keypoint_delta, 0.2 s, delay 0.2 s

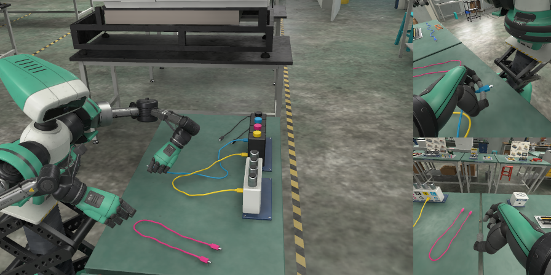R -248 709 891, 24 84 49, 90 0 -44, 19, tips 17 23 106, 17 71 107, 6 44 74, -10 41 66, -22 39 60. L -227 860 1334, -45 87 22, 43 0 90, 3, tips 18 -33 107, 18 -57 107, 6 -45 62, -10 -43 55, -22 -42 51. Base. Camera 1754, -1 48 88, 100 3 0

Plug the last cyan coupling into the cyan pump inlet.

R500499502500501499500501499t501500499i500500500m500500500l500500500 L500500501499500496503500504t501491495i501509496m500500501r500500500l501501501 B528406542
